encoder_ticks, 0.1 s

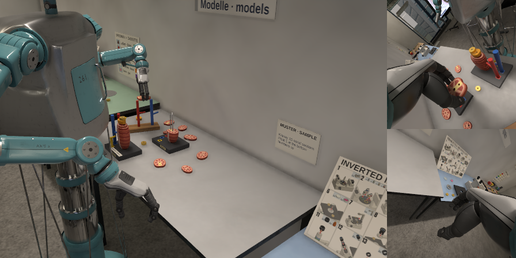R joints -11 71 -18 121 27 -47 51, 367 -370 180, 1 0 -100, 100 0 1, 65, tips 15 7 125, 21 87 126, 4 87 125. L joints -41 40 49 116 93 -92 -76, 189 441 237, 0 0 -100, -41 91 0, 47, tips 17 -13 124, 20 -75 125, 3 -74 125. Torso joints 492. Base. Camera 590 -1065 750, -9 91 -41, 99 10 0
1920,2853,1843,3421,2359,1517,2630,65,15,7,125,21,87,126,4,87,125,1579,2503,2608,3367,3102,1006,1179,47,17,-13,124,20,-75,125,3,-74,125,492,0,0,2048

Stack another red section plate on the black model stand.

1919,2854,1844,3421,2359,1518,2630,65,15,7,125,21,87,126,4,87,125,1638,2574,2529,3332,3121,997,1146,32,17,-27,123,20,-66,124,4,-70,124,492,0,0,2048
